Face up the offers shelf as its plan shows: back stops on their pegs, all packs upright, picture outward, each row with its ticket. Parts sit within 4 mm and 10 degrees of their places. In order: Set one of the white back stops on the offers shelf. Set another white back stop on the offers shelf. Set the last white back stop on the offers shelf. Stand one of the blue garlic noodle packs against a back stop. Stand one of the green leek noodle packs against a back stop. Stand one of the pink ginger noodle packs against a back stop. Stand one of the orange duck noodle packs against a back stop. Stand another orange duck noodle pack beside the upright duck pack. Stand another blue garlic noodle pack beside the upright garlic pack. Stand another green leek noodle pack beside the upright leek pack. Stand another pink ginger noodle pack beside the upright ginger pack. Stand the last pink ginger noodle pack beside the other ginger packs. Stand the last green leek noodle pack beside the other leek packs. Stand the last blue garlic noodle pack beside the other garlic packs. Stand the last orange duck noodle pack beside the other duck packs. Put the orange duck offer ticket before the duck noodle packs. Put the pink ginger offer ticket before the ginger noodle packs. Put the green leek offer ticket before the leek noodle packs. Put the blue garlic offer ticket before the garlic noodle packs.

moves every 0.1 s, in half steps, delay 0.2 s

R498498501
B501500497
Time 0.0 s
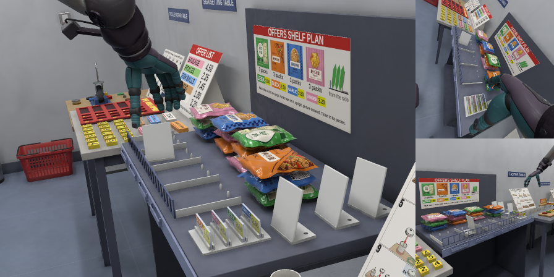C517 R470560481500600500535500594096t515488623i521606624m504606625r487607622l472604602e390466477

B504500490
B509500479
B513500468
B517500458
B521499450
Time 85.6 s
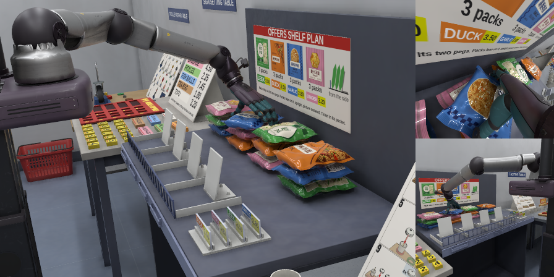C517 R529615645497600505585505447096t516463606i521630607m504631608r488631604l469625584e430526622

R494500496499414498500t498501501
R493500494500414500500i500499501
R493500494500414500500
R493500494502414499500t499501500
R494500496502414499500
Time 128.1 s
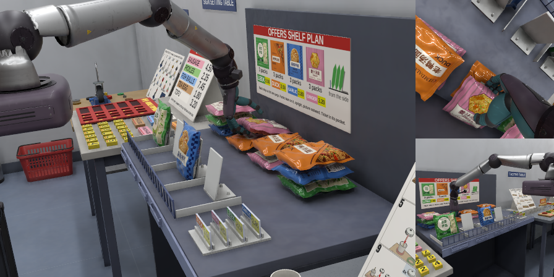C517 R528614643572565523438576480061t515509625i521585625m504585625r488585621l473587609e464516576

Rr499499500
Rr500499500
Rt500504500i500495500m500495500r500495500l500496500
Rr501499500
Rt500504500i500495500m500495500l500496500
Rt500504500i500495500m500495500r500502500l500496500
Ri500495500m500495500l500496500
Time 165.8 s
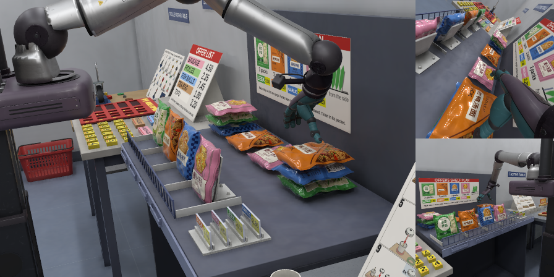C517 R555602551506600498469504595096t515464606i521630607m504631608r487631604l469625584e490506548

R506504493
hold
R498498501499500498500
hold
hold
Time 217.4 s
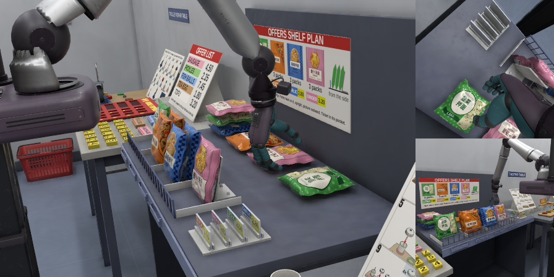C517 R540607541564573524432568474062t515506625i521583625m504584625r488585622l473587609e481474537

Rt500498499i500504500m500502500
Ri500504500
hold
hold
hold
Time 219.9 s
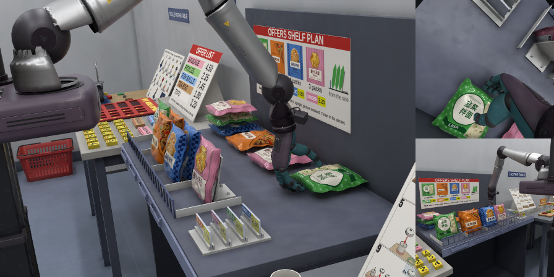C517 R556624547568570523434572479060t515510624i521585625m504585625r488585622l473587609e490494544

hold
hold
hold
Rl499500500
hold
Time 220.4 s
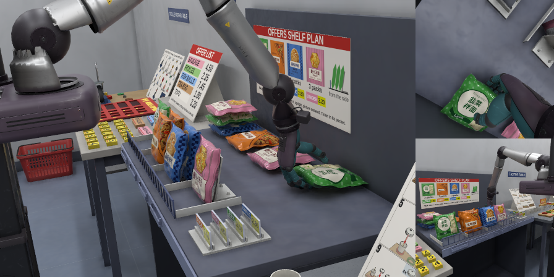C517 R559623548572565524439576480060t515510624i521585625m504585625r488586622l473587609e490494543

Rt500506500i500495500m500495500r500495500l500499500
hold
Ri500495500m500495500r500495500
Rt500504500i500495500m500495500r500495500
Rt500503500i500495500m500495500r500495500
Rt500503500i500495500m500495500r500495500
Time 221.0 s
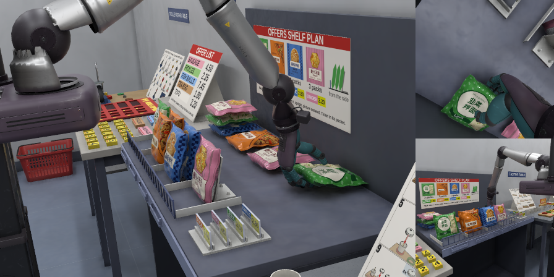C517 R559623548572565524439576480049t515516624i521579625m504579625r488580622l473586609e490494543

Rt499503500i500495500m500495500r500495500
Rt499503500i500495500m500495500r500495500
Rt500503500i500495500m500495500r500495500
Rt500503500i500494500m500495500r500495500
Rt500503500i500494500m500495500r500494500
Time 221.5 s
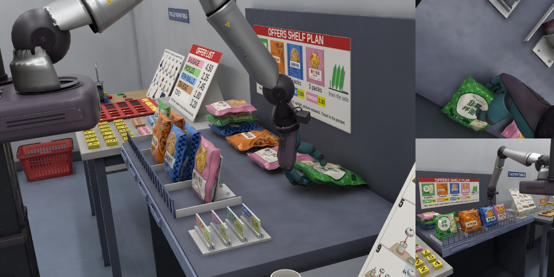C517 R559623548572565524439576480037t515520624i521572626m504572625r488573622l473586609e490494543

Rt500505499i500497499m500499499r500496500l500498500
Rt502519496i499492498m500497499r500497499
Rt503531490i499486495m500494497r500496499l500497501
Rt503533489i499484495m500492497r500495498l500497501
R497498499t503533489i500482495m500490497
R492484497499500507500l500499500
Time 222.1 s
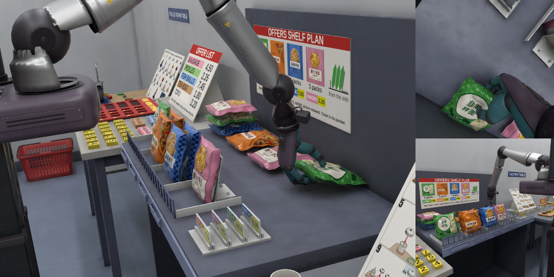C517 R559623548573564524439576480032t515523624i521569625m504570625r487570622l473584609e490494543

R482464495497500517500
R473440490492500526500
R465422487489500534500
R460410485486500537500
R458402484487500539500
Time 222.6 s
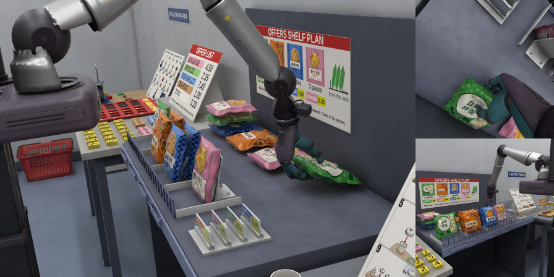C517 R556617547566572522432570478031t516523624i521569625m504569625r487569621l473582610e487489546

R454396482488502536500
R451390481490502531500e466442494
R450386481493500523500
R450382481494500516500
R452388482496500511500
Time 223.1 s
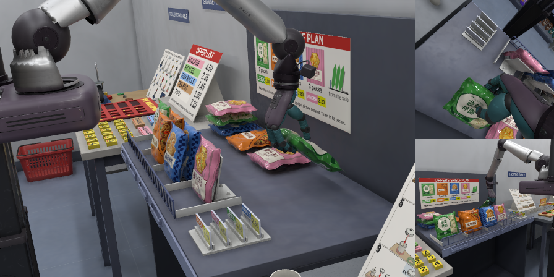C517 R546597544546588515417548473031t516523624i521569625m504569625r487569621l473582610e479477546

R457402483497500508500
R465422485499500507500
R474444488
R483464492
hold
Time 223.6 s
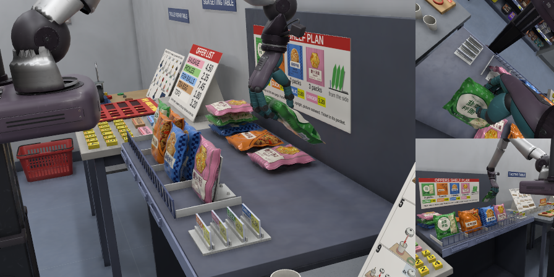C517 R537576541539591513413541472031t516523624i521569625m504569625r487569621l473582610e469464544

R495490498
Rt501532488r501496499
hold
hold
hold
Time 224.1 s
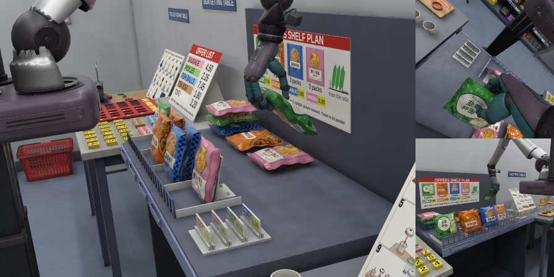C517 R535573540538591513413540471031t516523624i521569625m504569625r488569621l473582610e468463544

hold
R481494520497484503500
R464488545497464508500
R444482574494444511500
R434480590492434512500
R428478597490428511500
R427480600490426511500
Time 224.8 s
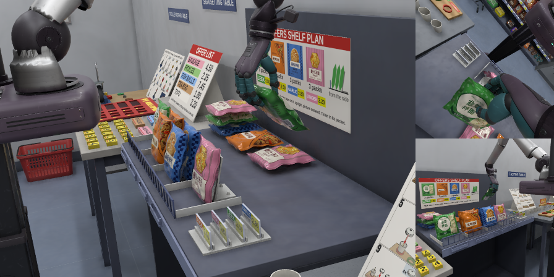C517 R528571551529594519422535448031t516523624i521569625m504569625r488569621l473582610e463460548

R425480601490426511500
R425480601487424510500
R423482601486424509500
R423482601485424507500t500532488i499481494m501491497r500497499e453496533
R422486602486426504500e454498534
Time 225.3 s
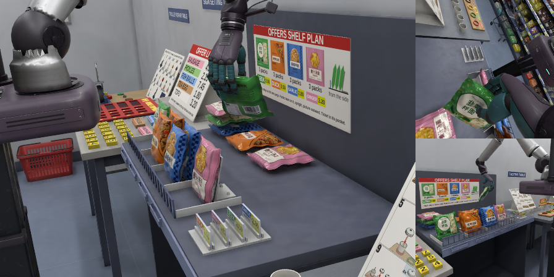C517 R511567573509597521459523412031t516523624i521569625m504569625r488569621l473582610e452458556

R422488602486426502500e455502536
R422490604485426500500
R422490604485426500500
R421490605486426498500
R420492603485424496500
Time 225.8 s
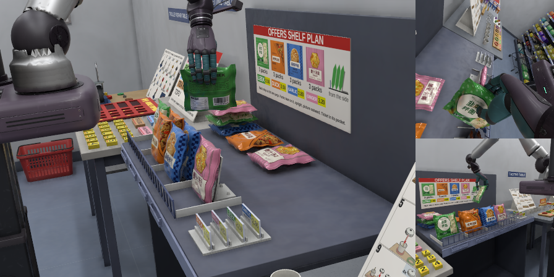C517 R495565595498599512512512401031t515523624i521569625m504569625r488570621l473582610e442458563

R420494603486424493500
R419496601488424492500
R419496601490426492500
R417498602489426490500
R417500602490426489500
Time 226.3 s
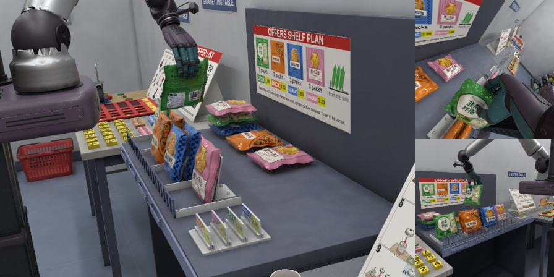C517 R478564617498600500563501422031t515523624i521569625m504569625r488570621l473582610e430460571

R417502602492424488500
R418506599494424487500
R416512600495424485500e453522526
R416518600497426484500
R417522598500426485500
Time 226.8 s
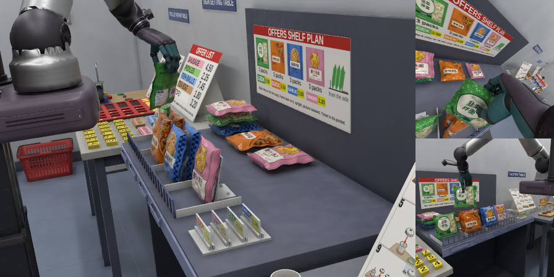C517 R462565639509599495594490467031t515523624i521569625m504569625r488570621l473582610e419464577

R416534596500426485500
R419546592502426486500
R428570582503434488500
R444588565504448489500
R466594540504466494500
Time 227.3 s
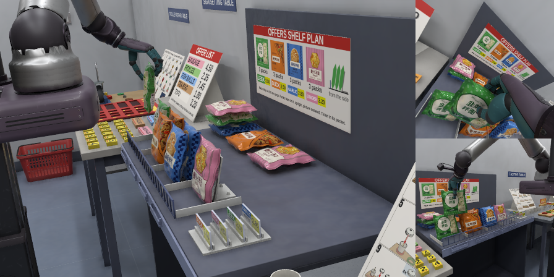C517 R445574660521598502596479519031t515523624i521569625m504569625r488570621l473582610e409471583

R482588519
R495570504
R501550497
R500528496
hold
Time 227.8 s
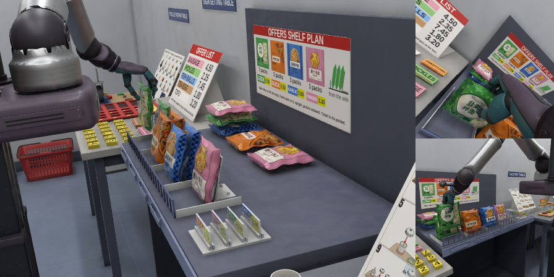C517 R441591666523597507591476533031t514523624i521569625m504569625r488570621l473582610e404483589

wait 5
R501496497
hold
Rt502532488r500497500
hold
R500498496
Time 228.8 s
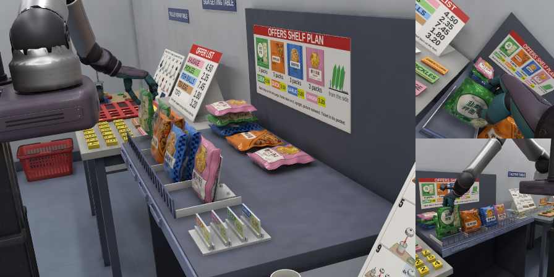C517 R441593665523597507591476533031t515523624i521569625m504569625r488570621l473582610e404483590

Rr500495499
R500500496
R498514496
R497530495502502499500
R496546495
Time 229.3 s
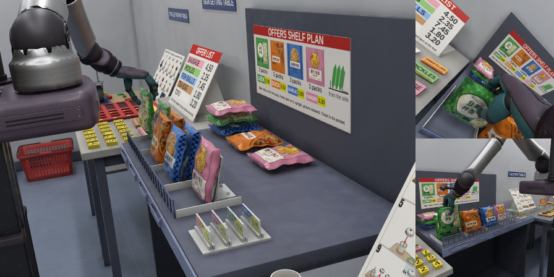C517 R441593665523597507591476533031t515523624i521569625m504569625r487570622l473582610e404484590

R497552495
R498550496e501540517
R498542496
R499530498
R501520497
